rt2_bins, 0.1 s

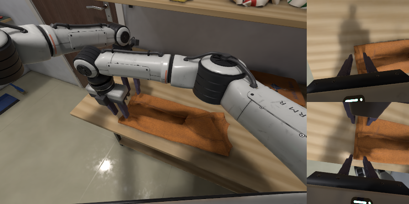R 451 114 842, 5 -10 -99, -39 -92 7, 42. L 581 69 841, -1 -7 -100, -36 -93 7, 42. Base. Head -3 52. Camera 145 -4 1295, 62 -3 -78, -5 -100 0

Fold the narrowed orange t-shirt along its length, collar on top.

0 128 128 125 128 128 128 171 128 127 126 128 128 127 172 128 128 128 128 128
